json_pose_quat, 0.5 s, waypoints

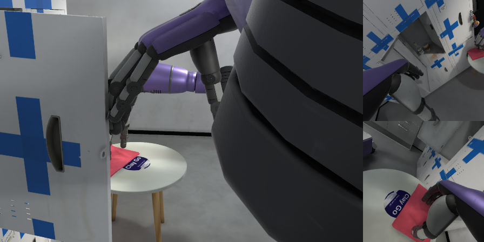R 880 -637 443, -2 1 -100, 39 92 0, 110, tips 26 14 218, 36 150 220, 7 150 219, -22 152 213, -48 154 191. L 663 3 814, 0 0 -100, -100 0 0, 168, tips 26 18 216, 37 -182 218, 7 -183 219, -22 -184 213, -49 -181 180. Camera 681 562 1010, -6 -94 -33, -100 5 6
{"right": {"position": [0.880, -0.637, 0.443], "rotation": [0.008, -0.201, -0.980, -0.002], "gripper": 0.110, "thumb": [0.026, 0.014, 0.218], "index": [0.036, 0.150, 0.220], "middle": [0.007, 0.150, 0.219], "ring": [-0.022, 0.152, 0.213], "little": [-0.048, 0.154, 0.191]}, "left": {"position": [0.663, 0.003, 0.814], "rotation": [0.000, -0.707, 0.707, 0.000], "gripper": 0.168, "thumb": [0.026, 0.018, 0.216], "index": [0.037, -0.182, 0.218], "middle": [0.007, -0.183, 0.219], "ring": [-0.022, -0.184, 0.213], "little": [-0.049, -0.181, 0.180]}}

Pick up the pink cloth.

{"right": {"position": [0.882, -0.637, 0.429], "rotation": [-0.001, -0.205, -0.979, 0.000], "gripper": 0.099, "thumb": [0.026, 0.020, 0.218], "index": [0.036, 0.145, 0.220], "middle": [0.007, 0.146, 0.219], "ring": [-0.022, 0.142, 0.213], "little": [-0.048, 0.145, 0.191]}, "left": {"position": [0.662, 0.003, 0.815]}}
